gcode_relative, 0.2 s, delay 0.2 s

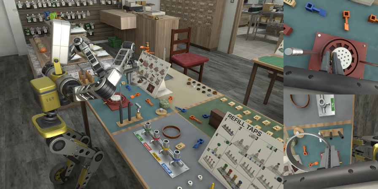R 318 -377 299, 0 0 -100, -100 4 0, 3. L 406 -40 95, 46 -8 -88, -17 -99 0, 8. Base. Camera -343 -1265 817, 57 67 -48, 76 -65 0

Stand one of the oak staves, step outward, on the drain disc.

T1 G91 G1 X0.0 Y0.0 Z0.0 A0.0 B0.0 C0.0 S0.4
T2 G91 G1 X0.3 Y-0.5 Z-2.0 A0.0 B0.0 C0.0 S0.5
